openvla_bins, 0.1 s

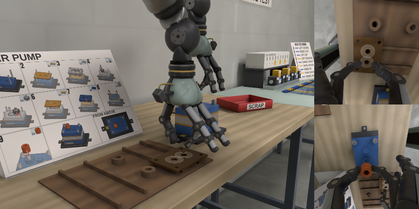R 117 -61 863, 1 98 21, 74 14 -66, 22, tips 0 -22 145, 23 77 145, 0 18 146, -23 78 145. L 55 81 661, 0 98 21, -74 -14 65, 23, tips 0 21 145, 23 -103 129, 0 -20 146, -23 -103 129. Base. Camera 287, -1 -98 -21

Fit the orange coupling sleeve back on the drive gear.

128 129 128 128 128 128 14 128 128 128 128 128 128 128 128 128 128 128 128 128 128 128 128 128 128 47 128 128 128 128 128 128 128 128 128 128 128 128 128 128 128
